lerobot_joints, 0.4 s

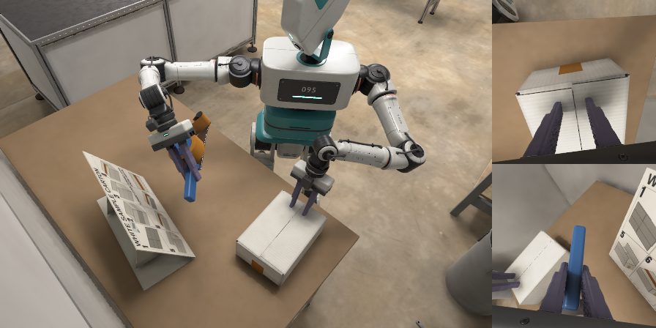R joints 67 87 -46 108 -70 70 28, 479 -348 1068, 50 45 -74, 5 -87 -50, 22. L joints 74 19 -73 106 67 -94 46, 450 -1 899, 22 -15 -96, 57 82 0, 40. Torso joints 327. Base. Camera 1043 -171 1853, -63 -2 -78, -7 100 3
{"right_j1.pos": 67.2, "right_j2.pos": 87.2, "right_j3.pos": -46.2, "right_j4.pos": 108.5, "right_j5.pos": -70.1, "right_j6.pos": 70.2, "right_j7.pos": 27.5, "right_grip.pos": 17, "left_j1.pos": 74.0, "left_j2.pos": 19.0, "left_j3.pos": -73.1, "left_j4.pos": 105.8, "left_j5.pos": 66.6, "left_j6.pos": -94.5, "left_j7.pos": 46.2, "left_grip.pos": 31, "t1.pos": 327.3, "forward.pos": 0.0, "left.pos": 0.0, "turn_left.pos": 0.0}

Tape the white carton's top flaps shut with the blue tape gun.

{"right_j1.pos": 67.5, "right_j2.pos": 86.6, "right_j3.pos": -46.0, "right_j4.pos": 108.1, "right_j5.pos": -70.4, "right_j6.pos": 71.7, "right_j7.pos": 28.2, "right_grip.pos": 0, "left_j1.pos": 73.4, "left_j2.pos": 19.0, "left_j3.pos": -73.6, "left_j4.pos": 105.5, "left_j5.pos": 66.1, "left_j6.pos": -93.9, "left_j7.pos": 46.0, "left_grip.pos": 31, "t1.pos": 327.0, "forward.pos": 0.0, "left.pos": 0.0, "turn_left.pos": 0.0}
